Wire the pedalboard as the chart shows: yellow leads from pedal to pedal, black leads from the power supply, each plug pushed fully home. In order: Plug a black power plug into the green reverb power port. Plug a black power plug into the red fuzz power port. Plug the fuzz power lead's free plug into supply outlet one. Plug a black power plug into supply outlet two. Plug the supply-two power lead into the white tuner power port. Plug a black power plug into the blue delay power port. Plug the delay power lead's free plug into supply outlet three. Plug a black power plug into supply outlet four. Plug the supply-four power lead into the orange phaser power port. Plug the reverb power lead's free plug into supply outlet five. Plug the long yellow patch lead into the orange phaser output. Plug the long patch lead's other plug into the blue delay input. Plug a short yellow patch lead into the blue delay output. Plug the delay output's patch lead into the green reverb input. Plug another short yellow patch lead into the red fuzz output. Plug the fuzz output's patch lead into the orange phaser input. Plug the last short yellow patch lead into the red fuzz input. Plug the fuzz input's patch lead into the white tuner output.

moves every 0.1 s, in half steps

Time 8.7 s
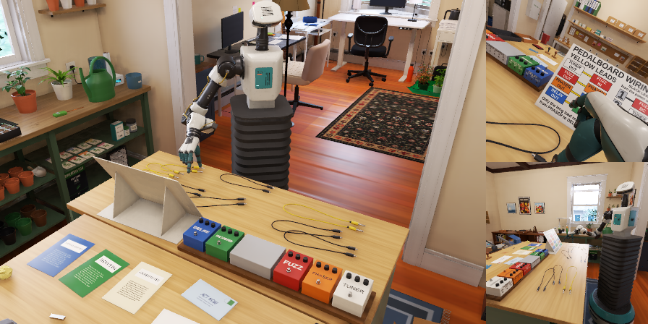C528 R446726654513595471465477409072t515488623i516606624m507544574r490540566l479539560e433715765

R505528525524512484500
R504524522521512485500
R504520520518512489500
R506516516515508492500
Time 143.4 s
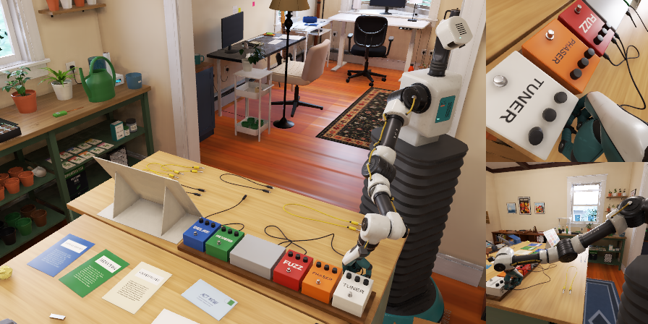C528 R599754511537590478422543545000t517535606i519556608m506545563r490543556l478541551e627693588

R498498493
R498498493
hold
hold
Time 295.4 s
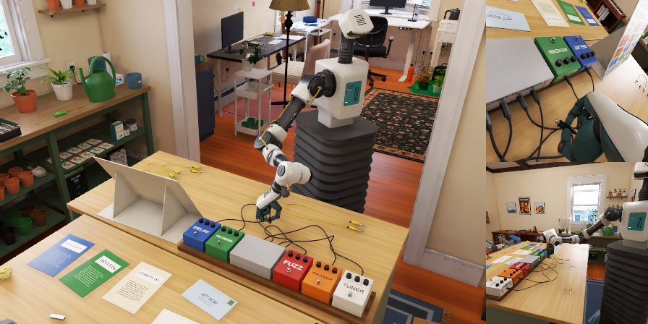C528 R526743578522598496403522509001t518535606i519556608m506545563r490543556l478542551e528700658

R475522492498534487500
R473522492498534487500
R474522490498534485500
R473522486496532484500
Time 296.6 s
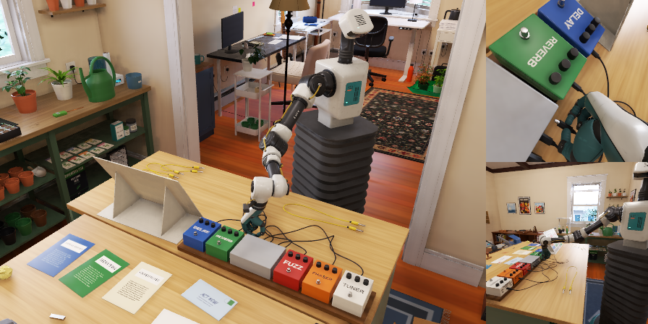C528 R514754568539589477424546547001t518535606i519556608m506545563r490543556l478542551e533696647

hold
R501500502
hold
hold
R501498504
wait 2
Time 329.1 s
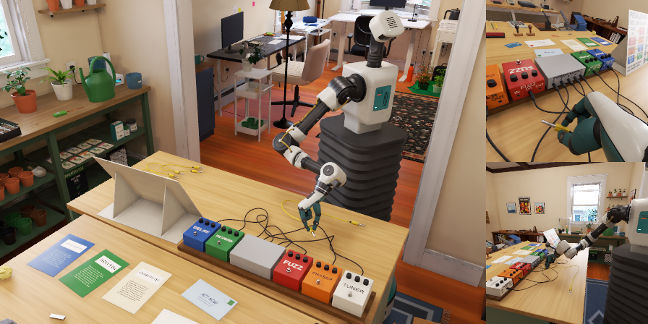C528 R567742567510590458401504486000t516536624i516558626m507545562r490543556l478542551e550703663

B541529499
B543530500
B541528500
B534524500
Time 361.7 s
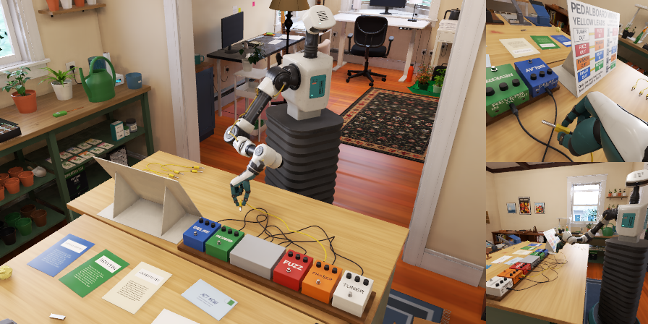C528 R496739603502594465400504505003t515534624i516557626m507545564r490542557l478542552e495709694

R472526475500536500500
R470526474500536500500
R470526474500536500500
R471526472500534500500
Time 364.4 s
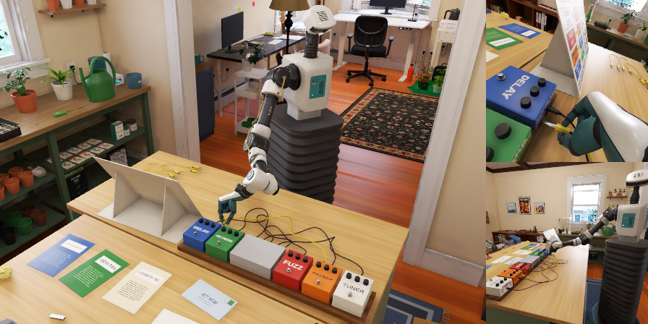C528 R482749589485594469414504552002t515534624i516558626m507545564r490543557l478542552e516707671

R499500498
R499502498
R499500496
R499500496
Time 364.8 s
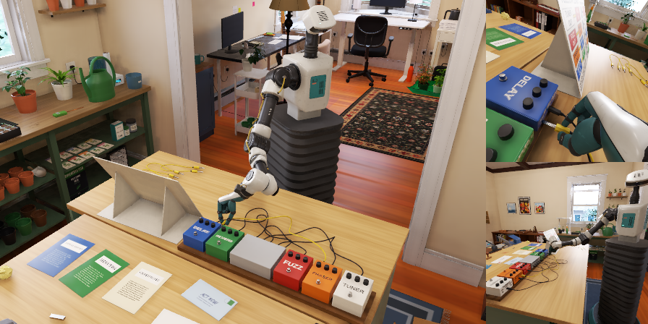C528 R482750588485594469414503552002t515534624i516558626m507545564r490543557l478542552e516707670

R499500496
R499500498
hold
R500500500
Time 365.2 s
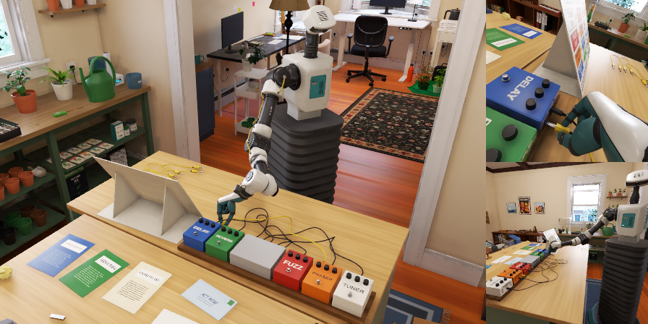C528 R481749587485594469414504552002t515534624i516558626m507545564r490543557l478542552e517706669

hold
hold
hold
Rt501511497i502488496
R500500500t501514496i502485495
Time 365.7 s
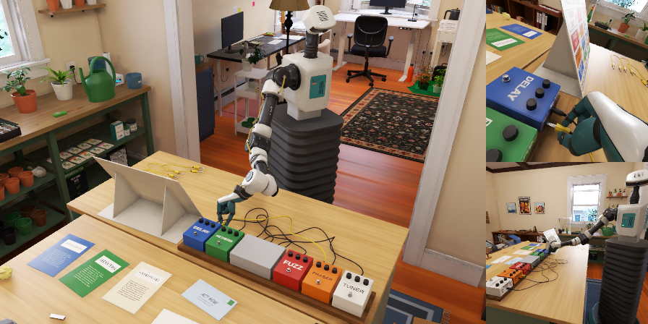C528 R481749586485594469414504552002t515534624i516558626m507545564r490543557l478542552e517706669

R499500498r500500499
R497500495t501515495i503485494m500500499l501500499
R497500495
R495500494
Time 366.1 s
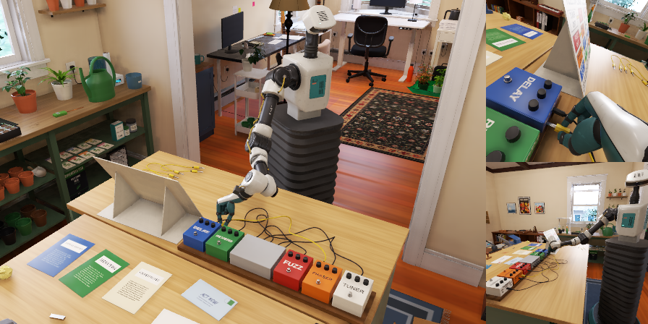C528 R481750586485594469414503552001t515535624i516557626m507545563r490543556l478542551e518705668

R496500493
R497500491t502517494i503482493
R497500491t503520492i503479491
R497500491t504523491i503476489
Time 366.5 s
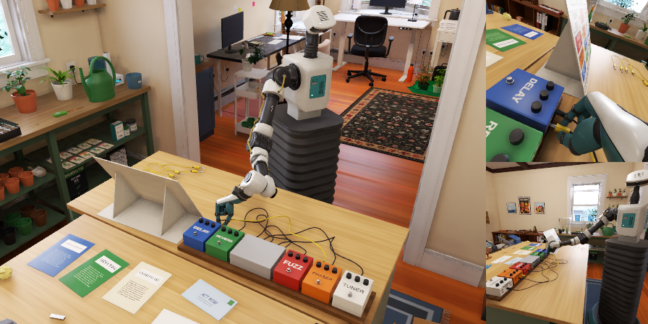C528 R480750584485594469415503552000t515535624i519557626m507545563r490543556l479542551e519704666

R497500491t503525489i502473487
R497500491t505528488i504470485
R497500491t506529486i505470484
R495500488
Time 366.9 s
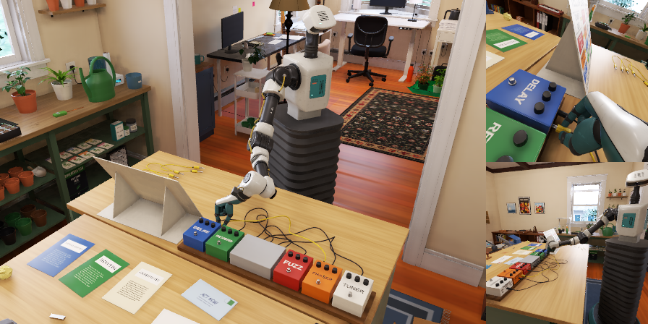C528 R479749583485594470415503552000t513536624i516556626m507545563r490543556l479542551e519703665

R495502488i506470485
R493502488
hold
hold
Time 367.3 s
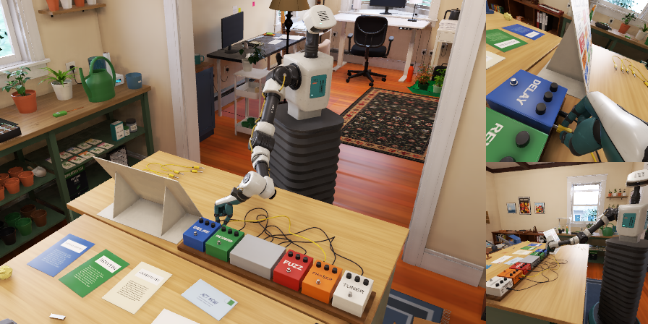C528 R479749582485594470415503552000t512537623i516557626m507545563r490543556l479542551e520702663

Rt509528487
hold
R498502493
R499502496t504515495i503484494
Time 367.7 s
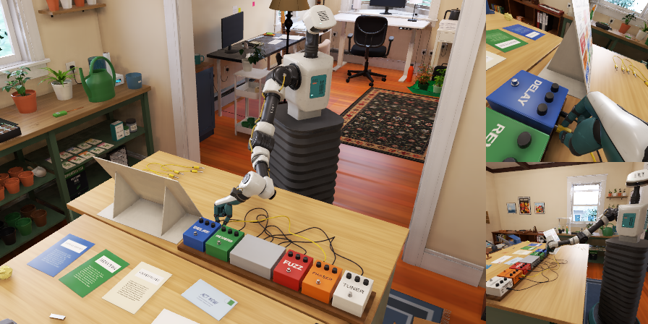C528 R478749582485594470415504552000t513536623i516557626m507545563r490543556l479542551e520701663

R500502500t499500500i500501500
R503502503t500498500i500502500
R505504506t499496500i499504500
R505504510t501495500i499506500m500500502r500499502l500499501
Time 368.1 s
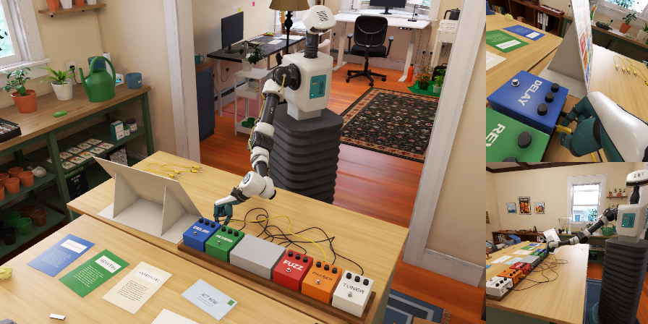C528 R479749582485594469414504552004t513534624i516560626m507545563r490543556l479542551e519702664

R507504512t502495500i499505499m500497504r500499504l501497503
R507502512t502498500i500503499m499500505l500498505
R505502510t502500501i500501500m500498506r500499506
R504504507m499500507l500500502
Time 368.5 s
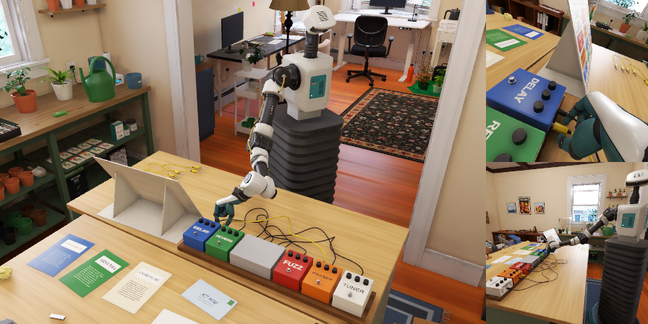C528 R480750584485594469414503551009t514530624i515563625m506544568r490541561l478539555e519704666

Rr500499505l500501503
R501502502t500501500m500501503r500500502
Ri500499500m500501502r500500502
Rl500500501
Rt500505500i500494500l501499502
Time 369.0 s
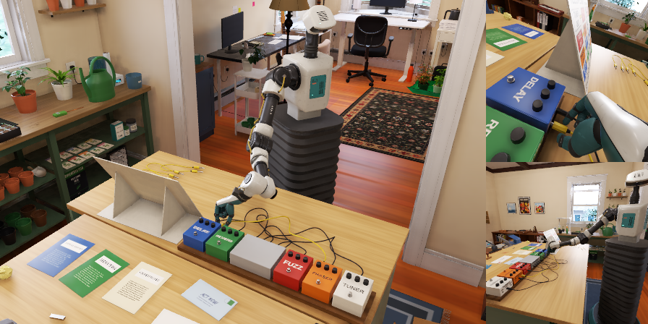C528 R480750584485594469414503552008t515531624i515563626m506543574r490541566l478540558e519704666

hold
Rt500505500i501494500
Rt500506498i501493498
Rt502518493i503481492m500500497r500500498l500500498
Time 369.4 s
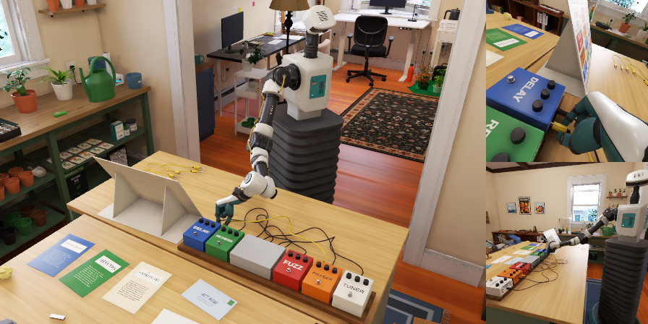C528 R480750584485594469414503552003t515534625i516559626m506544574r490541566l479539560e519704666

Rt504529487i506470485r500500497
Rt504533484i507468482m500500497l501500497
Rm500500497r500500497l501500497
Ri507469483m500500497r499500497
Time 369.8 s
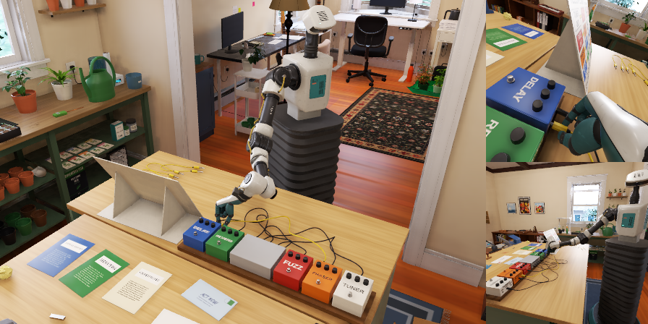C528 R480750584485594469414503552000t515535624i516557625m506544571r491540563l480539557e519704666

Rm500500497l500500498
Rm500500497r500500497l500500498
hold
Rm500500497r500501497l500501498
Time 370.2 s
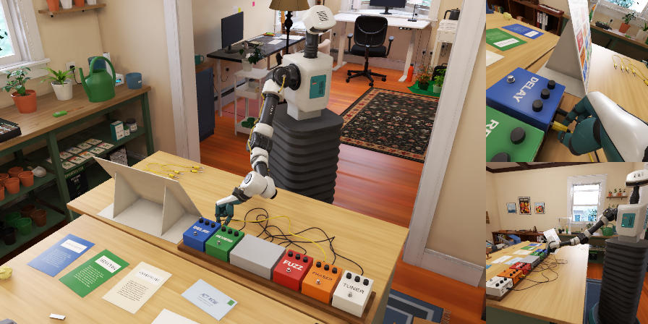C528 R480750584485594469414503552000t515535624i516557625m506544567r490540560l479539554e519704666

R500500500
R499500498m500500497r500501498l500501498
R497498495
R497498495
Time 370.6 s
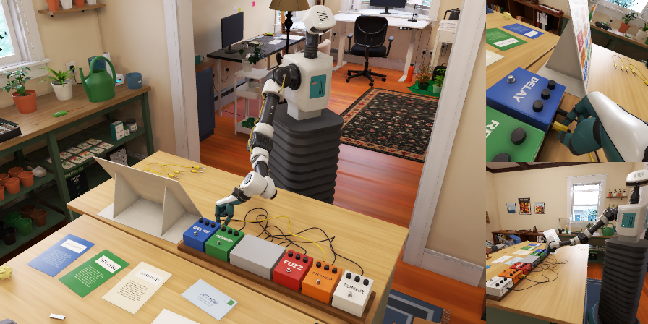C528 R480750584485594470415503552000t514536624i516558625m506544564r490541557l479540552e519704666

R496498493i507468483m500501498r499501499l500501499
R497498491
R495498488
R495498488
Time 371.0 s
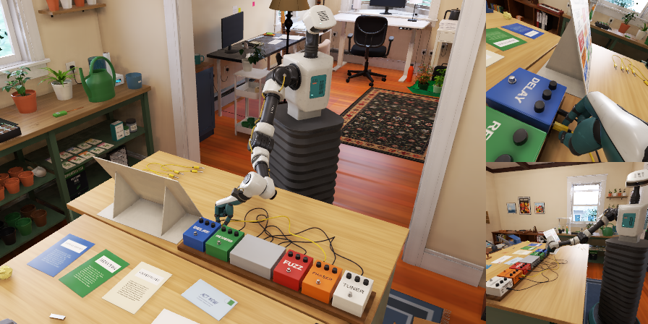C528 R479750583485594470415503552001t514536624i516558626m506545562r490542556l478541551e520703664

R495500488
R495498488
R495498488
R495498488t507531485r500501499
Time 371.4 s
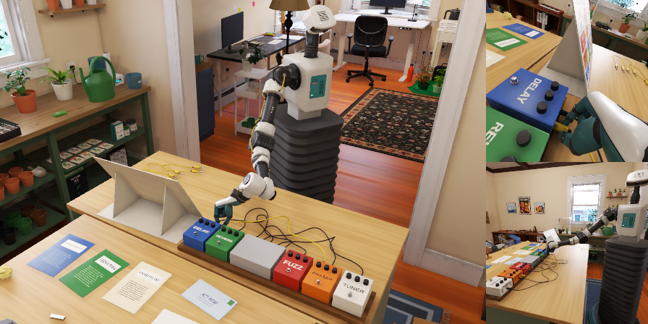C528 R479750582485594470415503552001t513536624i516558626m506545562r490542556l478541551e521702663

R495500488
hold
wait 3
Rt507524490i505474488
R496498493t507518494i504480492
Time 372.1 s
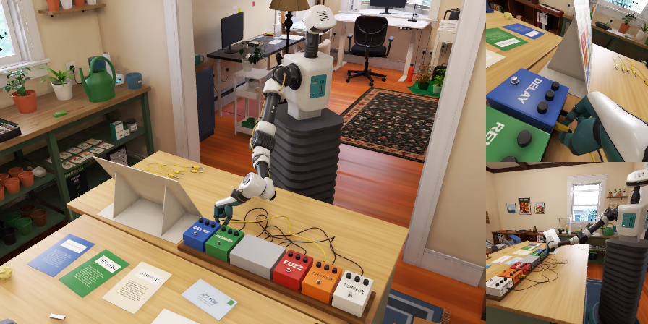C528 R479750582485594470415503552001t513536624i516558626m506545562r490543556l478541551e521701662

R497498495t507514496i503485494
R499498498t506511497i501487496
R500498500t506509497i498489496
Rt506508498i500491497
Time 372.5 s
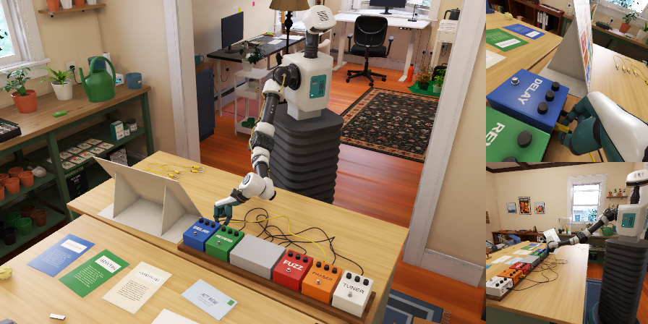C528 R479750582485594469414504552002t513535624i516558626m506545562r490543556l478541551e520702663

R503500503t505507498i501493497m500500501
R503500505t504506498i501494498m500499502r500500501l500500501
R505500506t503506499i501495499m500499503r500499502
R504500507t502505499m500499503r500499503l501499502
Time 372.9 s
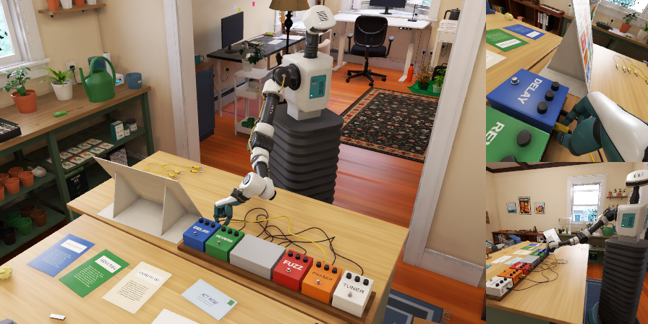C528 R479750582485594469414504551003t516534624i516558626m507545564r490543556l478542551e520703664

R504500507l501499502
R504500507m500500502r500500502l501499502
Rt499505499i500495498m500500502
Rr500500501l500500501
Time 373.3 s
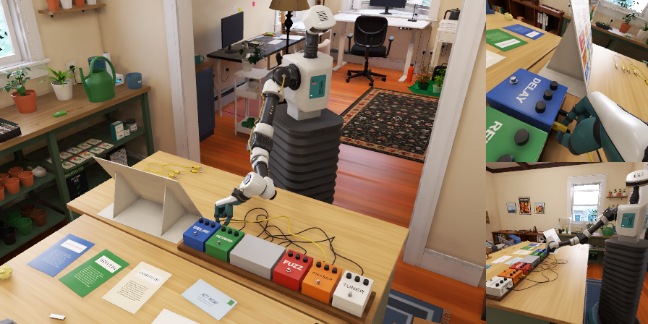C528 R479750583485594469414503552003t517534625i516559626m507544567r490542560l479540554e519703665

Rl500500501
Rt499504499m500500501r500499501
hold
Rt499502499i500498499
Rt500501500i500500501m500500499r500501499
Rt500498500i500502500
Rt500496500i499504500
Rt500495500i499504499
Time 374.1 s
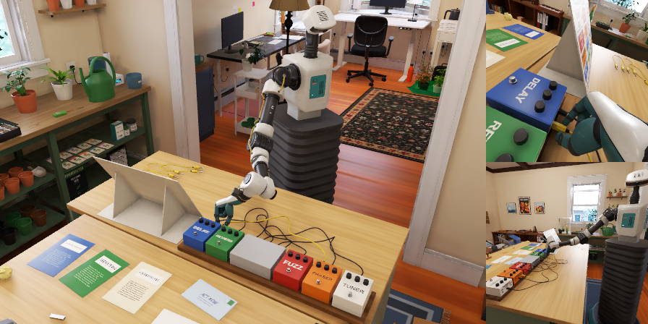C528 R479750583485594469414503552007t517531625i515561626m507544567r490542560l478540555e519703665

Rt500497500m500500501
Rt499499500i500502500m500499503r500500502l500500502
hold
R501496504m500500502
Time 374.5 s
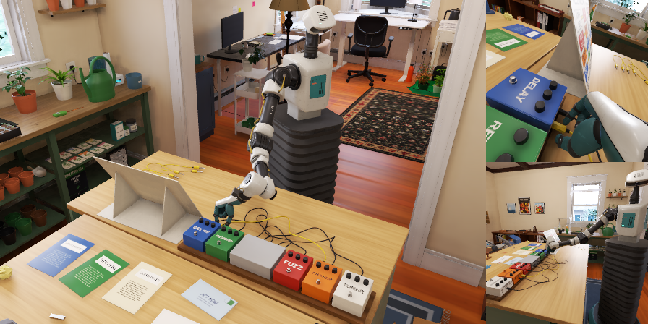C528 R479750583485594469414503552009t516529625i515563626m507543570r490542562l478540556e519703665

R503490509i500502500m500500501r500499501l500499501
R510480516500496500500i500501500r500499501
R519470520498494499500m500500502r500499502
R529466521498486499500t499501500i500499500r500500502l501500501
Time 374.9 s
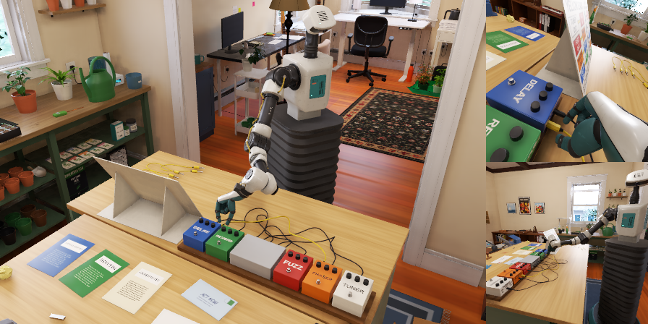C528 R482746586486594468413504549010t516529625i515565626m507543571r490541563l478539557e516705668

R538466520499478502500m499500502r500500502l501500502
R543472515499470502500m499500502r500500502
R550478509500466500500
R551482505500464500500r500499501
